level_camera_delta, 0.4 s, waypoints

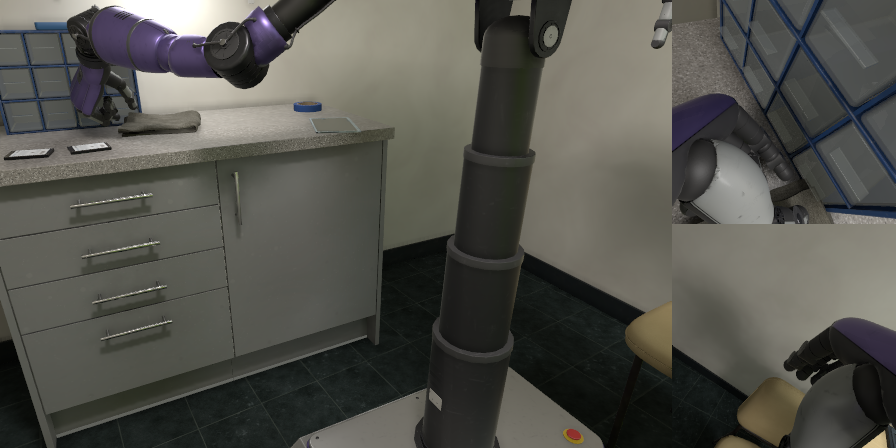R 846 33 1242, 0 100 0, 89 0 46, 168, tips 26 -19 216, 37 182 218, 7 183 219, -22 184 213, -49 181 180. L -695 261 1572, 30 62 73, 85 -52 9, 22, tips 26 -48 217, 28 -116 220, 10 -76 130, -17 -70 115, -37 -69 104. Camera 1231, 0 39 92, 100 0 0

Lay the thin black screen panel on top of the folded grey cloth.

R500500500500500500500t500500500m500500500 L530467461467526523499t500500500i501500500m498500500r500500500l500500500
